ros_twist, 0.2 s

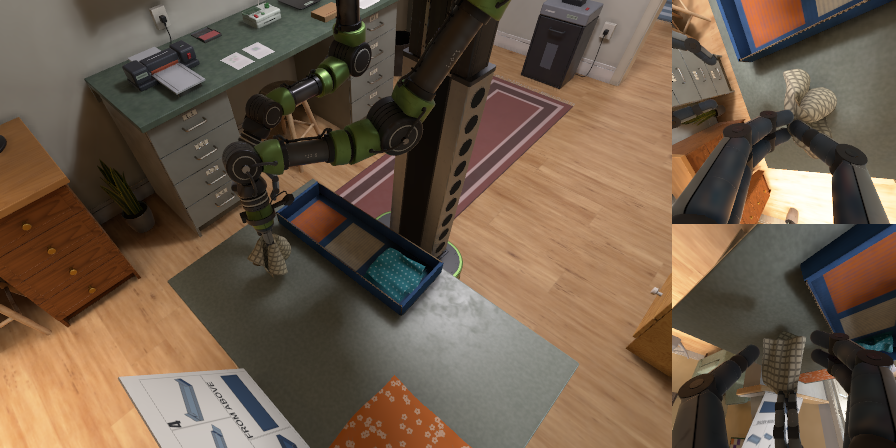R 519 -85 148, 22 47 -85, -91 41 -1, 56, tips 0 -36 145, 12 37 146, -12 37 146. L 585 46 177, -11 -33 -94, 28 89 -35, 0, tips 0 15 144, 12 1 145, -12 1 146. Base. Camera 828 678 950, -38 -52 -77, -75 65 -7

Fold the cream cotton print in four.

right_twist: {linear: {x: -0.020, y: 0.126, z: -0.008}, angular: {x: 0.48, y: 0.00, z: -0.07}}
right_gripper: {position: 0.047}
right_thumb: {thumb_x: 0.000, thumb_y: 0.038, thumb_z: -0.007}
right_index: {index_x: 0.000, index_y: -0.022, index_z: -0.002}
right_middle: {middle_x: 0.000, middle_y: -0.022, middle_z: -0.002}
left_twist: {linear: {x: 0.000, y: 0.000, z: 0.000}, angular: {x: 0.00, y: 0.00, z: 0.00}}
left_gripper: {position: 0.000}
left_thumb: {thumb_x: 0.000, thumb_y: 0.000, thumb_z: 0.000}
left_index: {index_x: 0.000, index_y: 0.000, index_z: 0.000}
left_middle: {middle_x: 0.000, middle_y: 0.000, middle_z: 0.000}
cmd_vel: {linear: {x: 0.000, y: 0.000}, angular: {z: 0.00}}
